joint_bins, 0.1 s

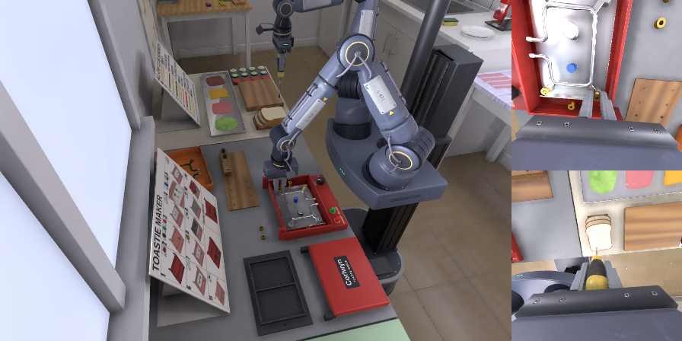R joints -31 -10 -36 105 -26 82 -1, 320 -354 1110, 0 0 -100, 0 -100 0, 29. L joints -51 55 -46 108 28 38 84, 428 87 863, 0 0 -100, 100 0 0, 13. Torso joints 524. Base. Camera 662 840 1691, -14 -71 -69, -98 20 -1

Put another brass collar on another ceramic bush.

128 128 128 128 128 128 128 1 129 129 129 128 128 127 128 0 128 128 128 128
